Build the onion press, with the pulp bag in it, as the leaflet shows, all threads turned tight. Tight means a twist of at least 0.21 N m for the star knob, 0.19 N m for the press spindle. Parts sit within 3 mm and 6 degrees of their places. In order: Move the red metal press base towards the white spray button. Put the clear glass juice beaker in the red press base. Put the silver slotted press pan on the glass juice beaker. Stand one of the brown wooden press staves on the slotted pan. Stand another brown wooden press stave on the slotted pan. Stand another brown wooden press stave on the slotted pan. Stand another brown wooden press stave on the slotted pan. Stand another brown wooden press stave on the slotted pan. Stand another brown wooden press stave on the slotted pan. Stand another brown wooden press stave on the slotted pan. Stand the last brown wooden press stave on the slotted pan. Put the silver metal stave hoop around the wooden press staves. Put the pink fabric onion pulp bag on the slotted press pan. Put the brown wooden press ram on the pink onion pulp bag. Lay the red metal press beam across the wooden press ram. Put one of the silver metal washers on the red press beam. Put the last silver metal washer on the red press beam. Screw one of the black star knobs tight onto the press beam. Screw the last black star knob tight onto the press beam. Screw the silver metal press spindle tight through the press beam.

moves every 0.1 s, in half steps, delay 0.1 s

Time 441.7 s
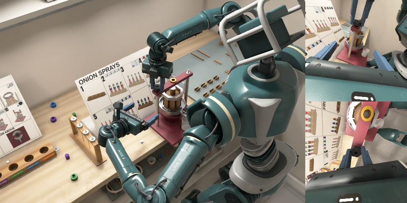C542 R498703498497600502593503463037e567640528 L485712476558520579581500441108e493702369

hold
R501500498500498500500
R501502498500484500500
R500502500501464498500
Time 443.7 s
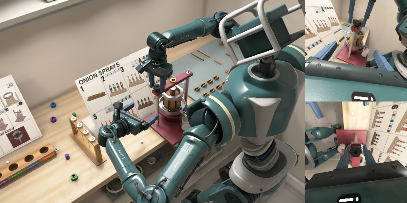C542 R497703497499600502412498547039e562654536 L485712476558520579581500441108e493702369

R500500500500474500500
hold
hold
R500500500500500500497
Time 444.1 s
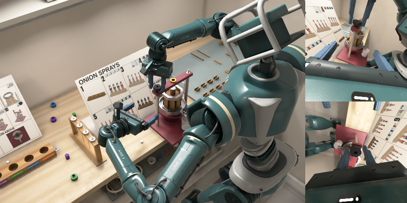C542 R497703497498600502407498536039e562655536 L485712476558520579581500441108e493702369

hold
R500500500500500500497
hold
R500500500500502500497
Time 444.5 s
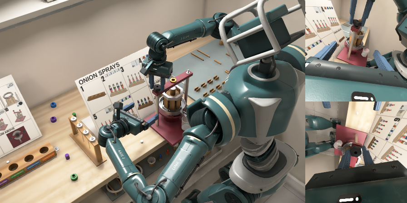C542 R497703497498600502407498536033e562655536 L485712476558520579581500441108e493702369

hold
R500500500500500500497
hold
R499500502500500500497
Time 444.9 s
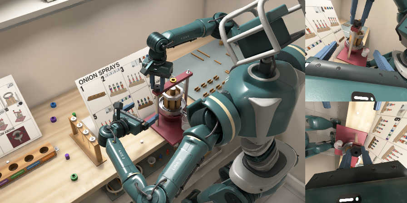C542 R497703497499600502407498536028e562655536 L485712476558520579581500441108e493702369

hold
R499500502500500500497
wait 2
R499500502499538502497
R499500502499572502500
R499500502499558502500
hold
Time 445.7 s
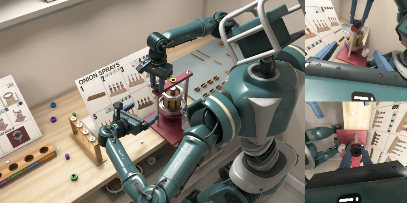C542 R497703497498600502424498565028e562654536 L485712476558520579581500441108e493702369

hold
hold
R499500502500540500500
R499500502499572502500
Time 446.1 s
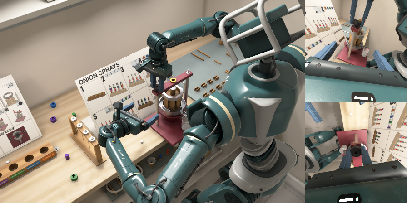C542 R497703497499600502432498573028e562653535 L485712476558520579581500441108e493702369

R499500502499556502500
R499500502500522500500
hold
hold
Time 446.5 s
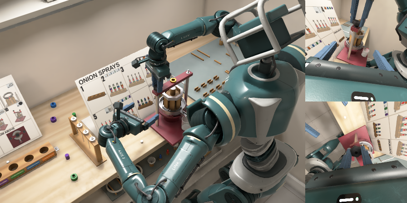C542 R497703497499600502452498588028e563652535 L485712476558520579581500441108e493702369

R499500502499538502500
R499500502499572502500
R499500502499556502500
R499500502500522500500
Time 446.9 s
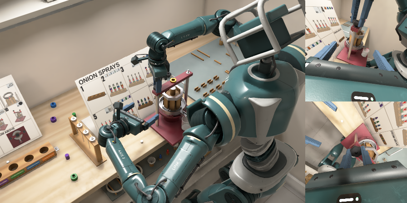C542 R497703498498600501483498599028e563651535 L485712476558520579581500441108e493702369

hold
hold
R499500502500532500495
R499500502499558502500
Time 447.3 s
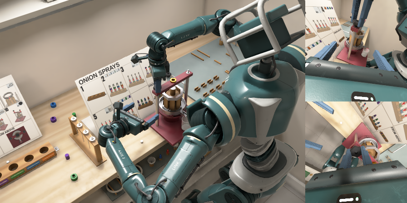C542 R497703498498600501486498599028e563651535 L485712476558520579581500441108e493702369

R499500502499546502500
hold
R499500502500504500500
hold
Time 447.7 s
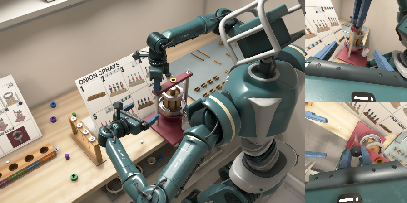C542 R497703498498600501512499599028e563650534 L485712476558520579581500441108e493702369

hold
hold
R499500502500532500500
R499500502499558502500
R499500502499546502500
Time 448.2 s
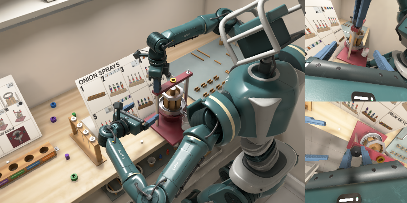C542 R497703498498600501532499595028e564649534 L485712476558520579581500441108e493702369

hold
hold
R497500500500502500500
hold
hold
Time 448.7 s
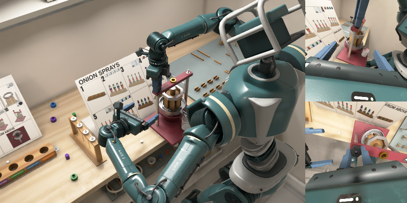C542 R497703498498600501539499592028e564649534 L486712476558520579581500441108e493702369

R499500502500532500500e503488493
R499500502499558502500
R499500502500546500500
R497500500500518500500
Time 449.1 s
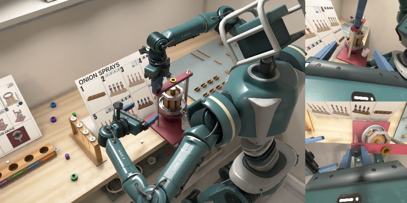C542 R497703498498600501562500579028e564647533 L485712476558520579581500441108e493702369

hold
hold
R499500502500532500500
R500500500499558502500
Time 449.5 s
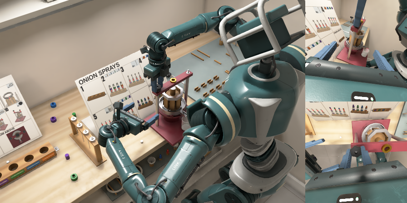C542 R497703498498600501569500573028e565646532 L486712476558520579581500441108e493702369

R498500499499546502500
R498500499500520500500
hold
hold
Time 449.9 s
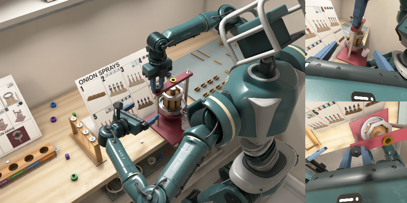C542 R497703498498600502582501557028e565645532 L485712476558520579581500441108e493702369

R497498500500532500500
R497498500499558502500
R498500499499548502500
hold
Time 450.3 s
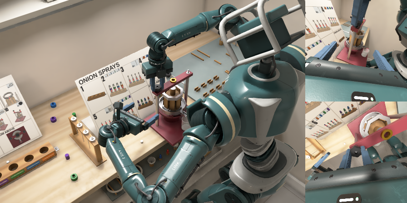C542 R498703498498600502594502534028e565644531 L486712476558520579581500441108e493702369

hold
hold
R498498499500502500515
R498498499500502500512
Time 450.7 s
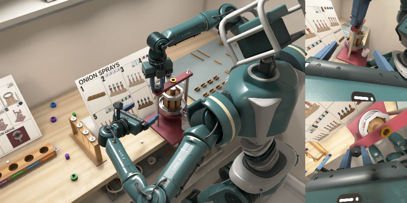C542 R497703498498600502595502532033e565644531 L485712476558520579581500441108e493702369

hold
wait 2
R500502500
hold
hold
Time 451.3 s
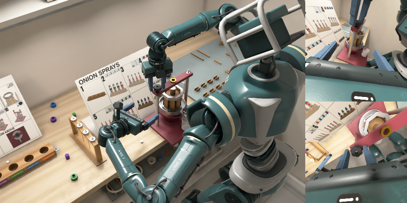C542 R497703498498600502595502532040e565644531 L485712476558520579581500441108e493702369

hold
R503482503
R506464508
R513456519
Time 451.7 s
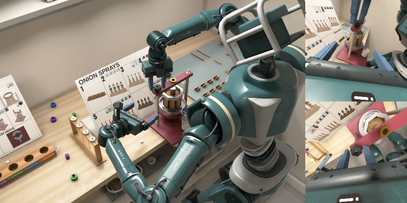C542 R498699498498600502595502532040e566642531 L485712476558520579581500441108e493702369

R520460529
R529466544500498500500
R536472557
R541482567498496499500
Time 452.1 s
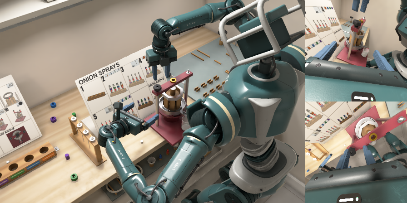C542 R503692507497600502595502532040e573638538 L485712476558520579581500441108e493702369

R542492573498494499500
R543498577500492497500
R543500577500492497500
R543502577498492499500
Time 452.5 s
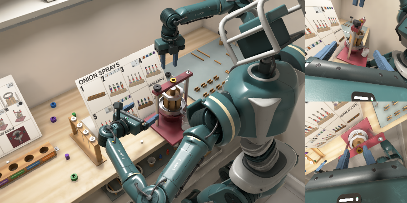C542 R512691523498600501593501537040e583638549 L485712476558520579581500441108e493702369

R545504578498492499505
R544506579500492497500
R539508578500492497497
R533512576498492499500
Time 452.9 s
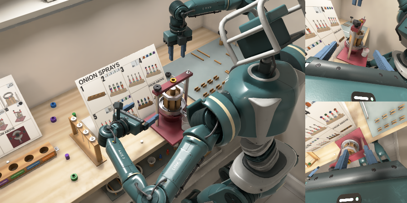C542 R521692539499600500590501543042e594641559 L485712476558520579581500441108e493702369

R526520575500492500500
R516530575501492498500
R506538575501492498500
R499544574500492500500
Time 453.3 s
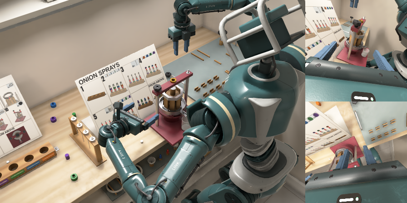C542 R525698555500600500588500548041e599646565 L485712476558520579581500441108e493702369

R495548573500490500505e501528514
R493550575500490500500
R493550572500490500500
R491554568502492501500
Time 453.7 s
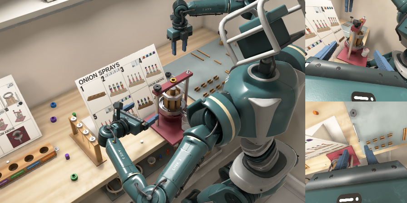C542 R524707569500600499584501554046e599651567 L485712476558520579581500441108e493702369

R489556561502492501500
R485562553
R479568545500498500503
R474572538
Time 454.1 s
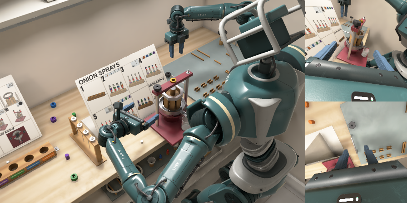C542 R521721582500600499582501558046e595662569 L485712476558520579581500441108e493702369

R471574533
R473576530502500501495
R476578527
R481572523
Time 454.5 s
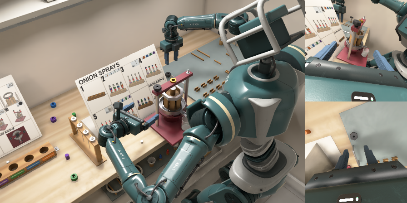C542 R515738589500600499582501558044e586673567 L485712476558520579581500441108e493702369

R483564517
R488556511
R492548506
R497528503
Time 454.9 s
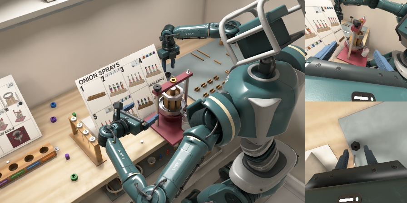C542 R513750592500600499582501558044e581681564 L485712476558520579581500441108e493702369

hold
hold
hold
R500504500500500500503
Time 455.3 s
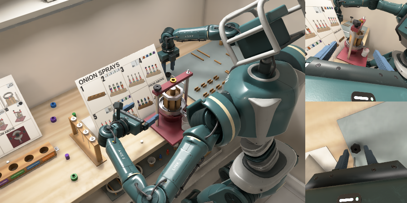C542 R513751592500600499582501558044e581681564 L485712476558520579581500441108e493702369

R500510500500500500497
R501516498
R500518497
R500520497
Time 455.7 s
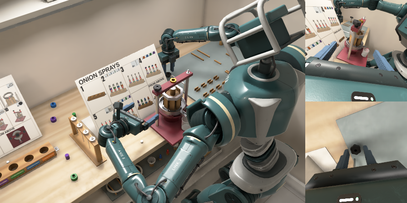C542 R513754591500600499582501558041e581683564 L485712476558520579581500441108e493702369

R500520497
R500516497
R500510497
R500506500500500500503
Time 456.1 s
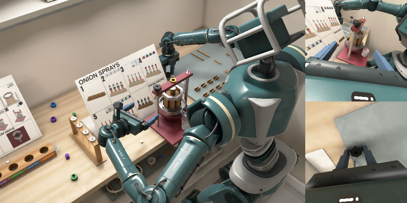C542 R513757591500600499582501558041e581685564 L485712476558520579581500441108e493702369

hold
R500500500500500500495
hold
hold
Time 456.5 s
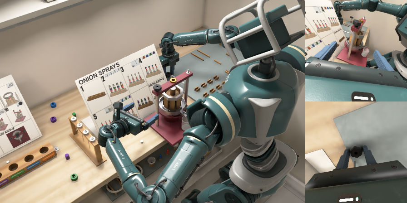C542 R513758591500600499582501558039e581685564 L485712476558520579581500441108e493702369

hold
hold
R500500500500500500495
hold
R500500500500500500495
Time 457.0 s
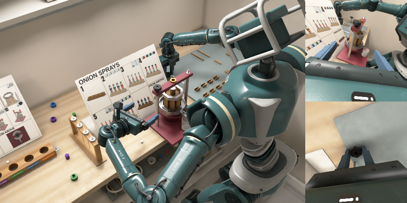C542 R513758591500600499582501558034e581685564 L485712476558520579581500441108e493702369

hold
R500500500500500500495
hold
hold
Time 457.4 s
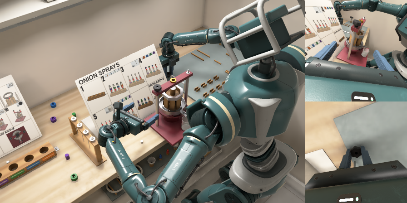C542 R513758591500600499582501558028e581685564 L485712476558520579581500441108e493702369

hold
R500500500500500500495
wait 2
R503478500
R506456499
R507444498
R511448493500498500500
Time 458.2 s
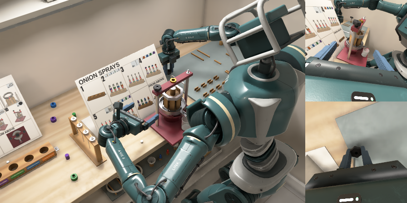C542 R514750591499600500582501558028e583680566 L485712476558520579581500441108e493702369

R516452490500484500500
R520454488500470500500
R525456485500462500500
R529460480503462500500
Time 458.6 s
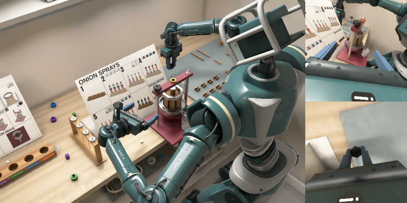C542 R518740588499600500570500572028e590673569 L485712476558520579581500441108e493702369

R530464478503462500500e541464516
R530468476500460500500
R530468476500460500500
R527468476500462500500
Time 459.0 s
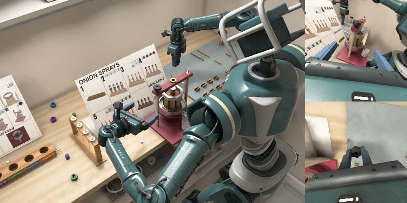C542 R524733583499600501546499589028e599667572 L485712476558520579581500441108e493701369

R526464475500462500500
R523466475500462500500
R521466474501462498500
R519466474501462498500
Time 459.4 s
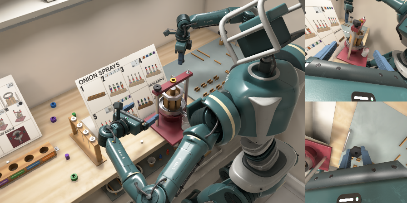C542 R529726578498600502520499598028e605663574 L485712476558520579581500441108e493701369

R517466473500462500500
R516466471500462500500
R516468471501462498500
R513468472501462498500
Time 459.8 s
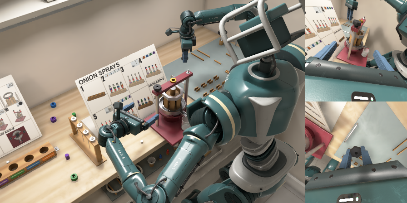C542 R532720572498600502495498600028e608661574 L485712476558520579581500441108e493701369

R513466472500462497500e511482493
R514466473500462497500
R514466473501462498500
R513466472500462500500
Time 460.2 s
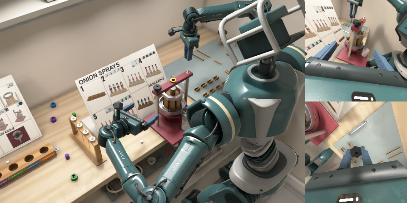C542 R535712566498600502464497593028e611656573 L485712476558520579581500441108e493702369

R514468470500462500500
R511468470501462498500
R508470471500462497500
R507472469500462497500
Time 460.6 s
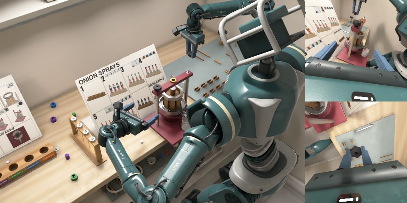C542 R538705559498600502440497580028e613654572 L485712476558520579581500441108e493702369

R504474470500462500500
R501478467500462500500
R497480466501460498500e488486493
R494482467501462498500
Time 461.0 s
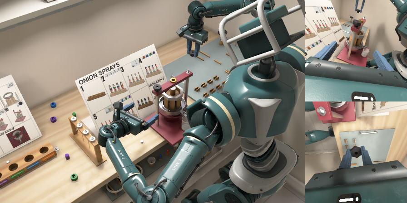C542 R538700553498600502420497559028e612652571 L485712476558520579581500441108e493702369

R492484465500462500500
R492486462498462499500
R492486462500462497500
R491484464501462498500
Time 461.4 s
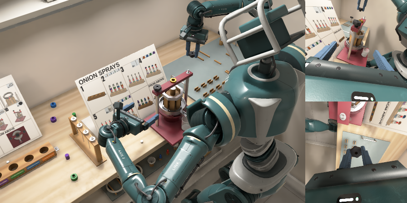C542 R536697545499600502406498535028e608651570 L485712476558520579581500441108e493702369

R492486465500462500500
R492488465500462500500
R492490465501462498500
R491492467501462498500
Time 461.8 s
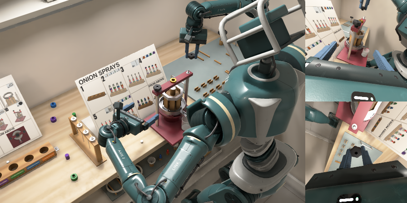C542 R535694537499600502400498507028e603650568 L485712476558520579581500441108e493702369

R491498470500462500500e482496490
R491504470500462500500
R491508472500462500500
R490510474501462498500
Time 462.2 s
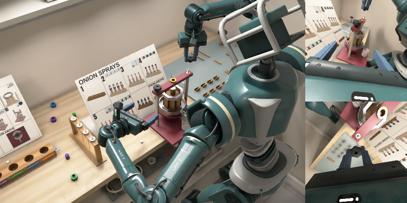C542 R533694531498600502402499479028e599650567 L485712476558520579581500441108e493702369

R491512480501464498500
R491512480500468500500
R492512481500474500500
R494510485500480500500
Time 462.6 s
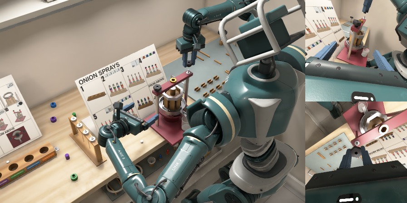C542 R531697527498600502410500456028e595652566 L485712476558520579581500441108e493702369

R498506490
hold
R500502500500500500500
hold
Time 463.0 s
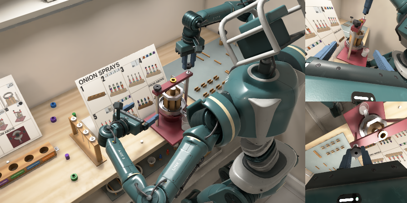C542 R531698525498600502412500452028e594653566 L485712476558520579581500441108e493702369

hold
R500504500
R500506500
R502506501
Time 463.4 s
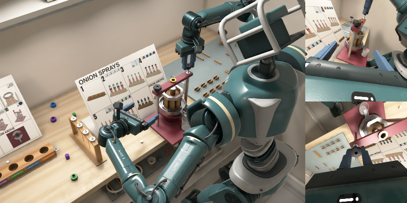C542 R531698525498600502412500452028e594653566 L485712476558520579581500441108e493702369

hold
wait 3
R499502502
hold
R500504500
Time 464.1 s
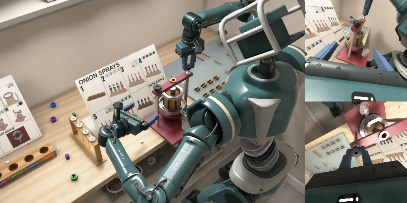C542 R531699526498600502412500452028e594654566 L485712476558520579581500441108e493702369

R500504500
R500506500
hold
R500504500
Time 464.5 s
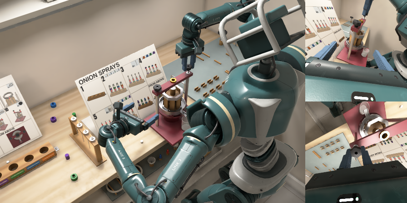C542 R531700526498600502412500452028e594654566 L485712476558520579581500441108e493702369

R500504500
hold
R499502502
hold
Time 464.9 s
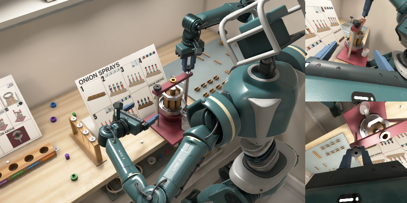C542 R531701526498600502412500452028e594654566 L485712476558520579581500441108e493702369

hold
R499502502
hold
R499504502
R499504502
R497506500
hold
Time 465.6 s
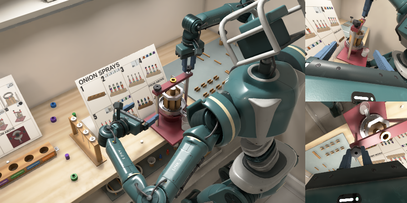C542 R531701526498600502412500452028e594655566 L485712476558520579581500441108e493702369

R497504500
R499504502
hold
hold
